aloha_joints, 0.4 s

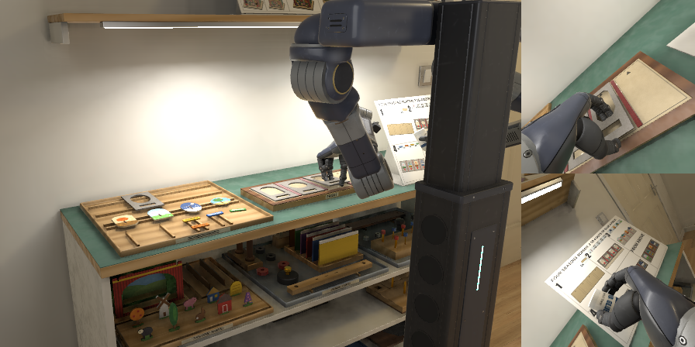R joints -26 -67 47 116 24 13 103, 327 -423 1005, 89 39 -23, 40 -91 0, 32, tips 15 21 124, 24 67 125, 6 68 125, -10 42 58, -21 41 53. L joints -78 39 41 74 -46 -78 36, 438 -144 880, -6 3 -100, -100 0 6, 42, tips 16 -17 124, 24 -74 125, 6 -74 126, -10 -42 57, -22 -41 52. Torso joints 628. Base. Camera -711 851 1337, 82 -51 -28, -53 -85 -1
[-1.357, 0.674, 0.711, 1.294, -0.798, -1.357, 0.634, 0.44, 0.016, -0.017, 0.124, 0.024, -0.074, 0.125, 0.006, -0.074, 0.126, -0.010, -0.042, 0.057, -0.022, -0.041, 0.052, -0.459, -1.163, 0.821, 2.028, 0.420, 0.232, 1.799, 0.33, 0.015, 0.021, 0.124, 0.024, 0.067, 0.125, 0.006, 0.068, 0.125, -0.010, 0.042, 0.058, -0.021, 0.041, 0.053, 0.628, 0.000, 0.000, 0.000]

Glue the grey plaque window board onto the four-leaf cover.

[-1.370, 0.678, 0.737, 1.294, -0.805, -1.344, 0.618, 0.29, 0.016, -0.025, 0.123, 0.024, -0.070, 0.125, 0.006, -0.070, 0.125, -0.010, -0.042, 0.057, -0.021, -0.040, 0.053, -0.459, -1.164, 0.822, 2.029, 0.421, 0.232, 1.800, 0.18, 0.016, 0.029, 0.123, 0.023, 0.063, 0.125, 0.006, 0.064, 0.124, -0.010, 0.042, 0.058, -0.021, 0.041, 0.053, 0.627, 0.000, 0.000, 0.000]
